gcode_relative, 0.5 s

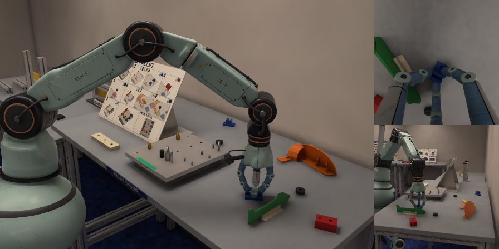R 210 -577 29, 0 0 -100, 96 27 0, 23, tips 0 -19 146, 17 9 147, -18 9 147. Base. Camera -710 -791 612, 84 39 -38, 43 -90 1

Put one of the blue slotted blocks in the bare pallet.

G91 G1 X0.0 Y0.0 Z26.1 A0.0 B0.0 C0.0 S8.1
M100 (index) -1.0 0.2 0.2
M100 (middle) 2.2 -0.3 -0.6
